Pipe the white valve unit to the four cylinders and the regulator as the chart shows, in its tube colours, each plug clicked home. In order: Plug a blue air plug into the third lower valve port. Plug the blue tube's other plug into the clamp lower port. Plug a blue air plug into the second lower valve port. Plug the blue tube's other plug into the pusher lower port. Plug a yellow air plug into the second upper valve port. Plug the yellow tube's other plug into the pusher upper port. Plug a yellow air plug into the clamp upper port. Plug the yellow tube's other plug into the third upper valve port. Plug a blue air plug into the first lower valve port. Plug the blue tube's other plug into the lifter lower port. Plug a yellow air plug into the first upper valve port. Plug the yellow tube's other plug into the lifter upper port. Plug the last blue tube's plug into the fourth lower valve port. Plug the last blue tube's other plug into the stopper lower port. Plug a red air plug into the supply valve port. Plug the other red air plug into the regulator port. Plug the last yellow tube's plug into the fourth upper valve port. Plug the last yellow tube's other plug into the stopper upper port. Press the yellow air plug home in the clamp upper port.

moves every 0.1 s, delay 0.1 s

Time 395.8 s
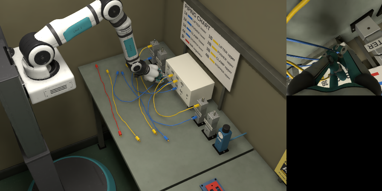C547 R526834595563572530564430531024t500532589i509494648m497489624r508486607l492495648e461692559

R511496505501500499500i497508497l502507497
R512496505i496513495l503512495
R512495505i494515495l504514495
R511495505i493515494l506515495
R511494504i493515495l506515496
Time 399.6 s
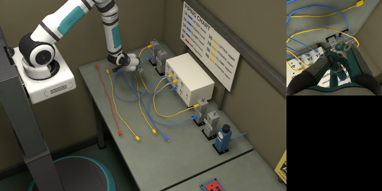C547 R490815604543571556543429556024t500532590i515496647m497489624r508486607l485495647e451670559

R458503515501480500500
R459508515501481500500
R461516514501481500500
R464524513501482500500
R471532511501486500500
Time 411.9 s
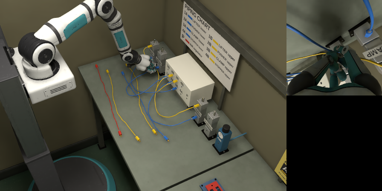C547 R515838622563571530564430531024t500532589i511496647m497489624r508486607l489498647e449698575

Ri509502500l492499500
Ri505501500l496500500
Ri500500499l500499500
Ri497499500l503499500
Ri496498500l503499499
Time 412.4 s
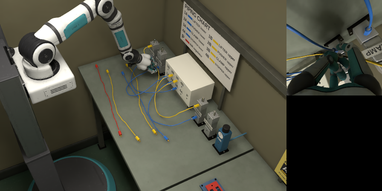C547 R516837622563571531564430531024t500532590i518497647m497489624r508486607l482497648e449698575

Rl502499499
hold
hold
R495492493
R490485486
R487480475500502500500
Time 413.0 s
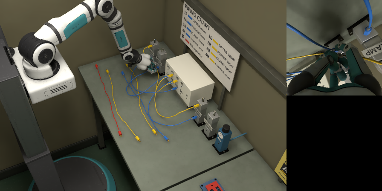C547 R515836622563571531564430531024t500532589i515495647m497489624r508486607l485495647e449696575

R488478465500505500500
R491479460500510499500
R493482460500515499500
R495485461500518500500
R496487462500519500500
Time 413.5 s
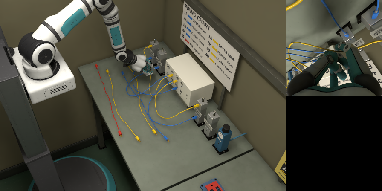C547 R510826604567570522567429522024t500532590i515495647m497489624r508486607l485495647e448683571

R498489462500519500500
R498490463500519500500
R499490463499519499500
R499491462499519499500
R500492462500519500500
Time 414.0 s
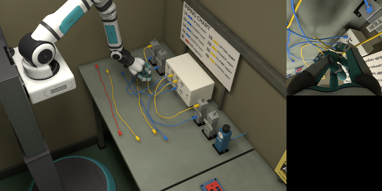C547 R509820584571570498570429498024t500532590i516495647m497489624r508486607l485495647e447677568

R500493461500519500500
R500494461499519499500
R501494461499519499500
R501495461500518500500
R501497460500518500500
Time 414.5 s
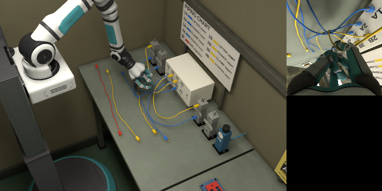C547 R509817564567570474565428475024t500532589i518494648m497489624r508486607l485495647e449674564

R501499459500519500500
R501500458500519500500
R501501457500519500500
R502504454499520500500
R502507450499521500500i485511496
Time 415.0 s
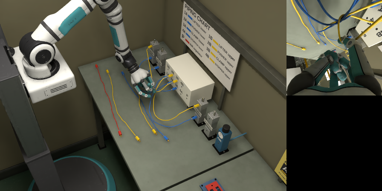C547 R509816546556570455554429456024t500532590i535483652m497489624r508486607l485495647e453673558

R502510449499520500500i485512496
R504514458500518499500i493504497
R502521462500515500500
R502528467500509500500
R501532473500504500500
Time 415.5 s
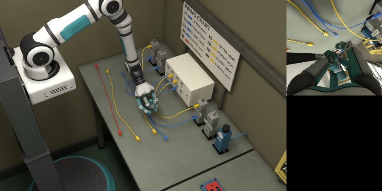C547 R510823522537570439537428441024t500532589i518494647m497489624r508486607l485495647e463681548

R499530483
R499523491
R499513497
hold
hold
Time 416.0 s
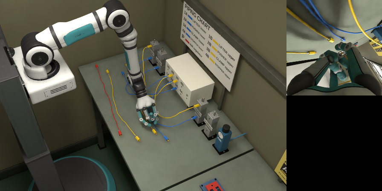C547 R511837514535569437534428440024t500532590i516495647m497489624r508486607l485495647e469693545

hold
hold
R500499499
R501501496
R504505491
R505511488
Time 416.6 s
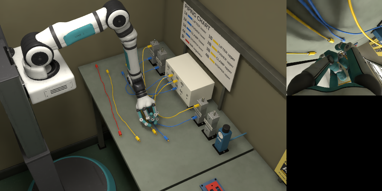C547 R511837514535569437535428440024t500532589i516495647m497489624r508486607l485495647e469694545

R504517490
R503518493500501499500
R500515497
R499509499
hold
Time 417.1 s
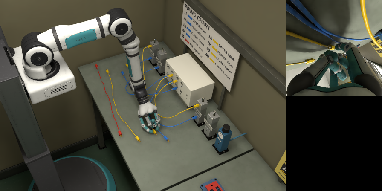C547 R513845509535569437534428440024t500532590i516495647m497489624r508486607l485495647e472702542

hold
hold
Ri488504495l512504495
hold
Ri488504494l512504494
Ri487503493l514503492
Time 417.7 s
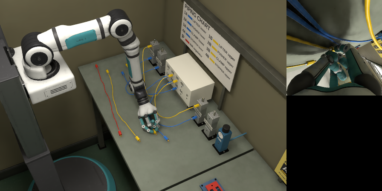C547 R513846510535569437533428439024t500532590i511498645m497489624r508486607l490498645e472702542

Ri486502492
Rl514501492
hold
hold
hold
R499490501
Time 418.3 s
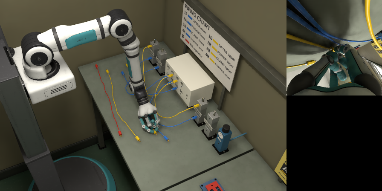C547 R513846510535569437533428439024t500532589i510499645m497489624r508486607l490499645e472702542

R499480505500499500500
R497470514500497500500
R495467523501494500500
R494469528501489500500
R494475529500484501500
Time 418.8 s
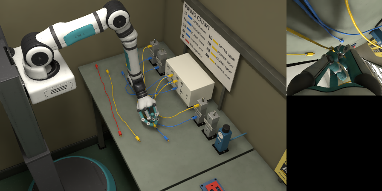C547 R512835515538570439536428441024t500532590i510499645m497489624r508486607l490499645e469692545

R494480528500481501500
R494483526501481501500
R495485526501481501500
R496486527501481501500
R496487527501481501500
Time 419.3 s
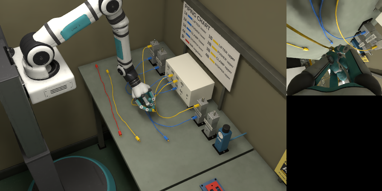C547 R510824531554571455555429455024t500532589i510499645m497489624r508486607l490499645e461679551

R496487527501481501500
R497488527501481501500
R497488528501481501500
R498489528501481501500
R499489528501481501500
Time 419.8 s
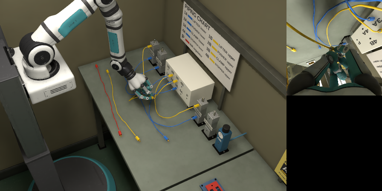C547 R508818547565572477568431476024t500532590i510499645m497489624r508486607l490499645e455672554

R500490528500481501500
R501490529500481501500
R502491528500481501500
R504491528501481501500
R506492528501481501500
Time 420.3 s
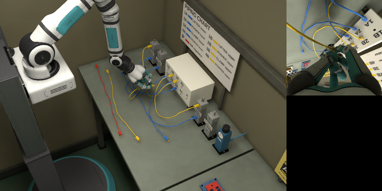C547 R508813564568574500574432501024t500532590i510499645m497489624r508486607l490499645e452667554

R507492528500481501500
R511493529500481501500
R515493530500481501500
R522495531500485501500
R527497531501490501500
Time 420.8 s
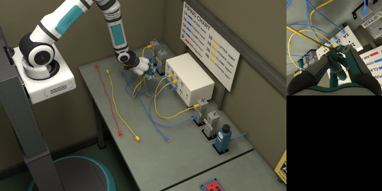C547 R513810581562575523570434527024t500532589i510499645m497489624r508486607l490499645e452665552

R526499525
R521500515
R512499507
hold
hold
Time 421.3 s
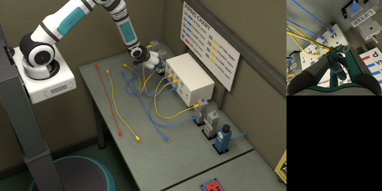C547 R525810593559575528568434533024t500532590i510499645m497489624r508486607l490499645e454668553

hold
R501506501499500501500
R502513504498500503500
R503517506499500504500
R504515506499501503500
